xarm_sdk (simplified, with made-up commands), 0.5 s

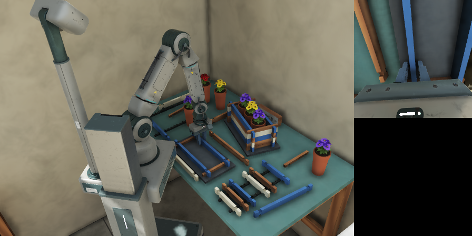R 338 -217 812, 0 0 -100, -72 69 0, 24. Base. Camera -936 -495 1913, 77 24 -59, 24 -97 -9
arm.set_servo_cartesian([338.2, -216.6, 812.3, 179.9, -0.1, -133.6])
arm.set_gripper_position(186)
base.move(0.0, 0.0, 0.0)

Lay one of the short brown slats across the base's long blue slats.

arm.set_servo_cartesian([324.5, -225.3, 856.9, 179.9, -0.1, -133.5])
base.move(0.2, 0.0, 0.0)
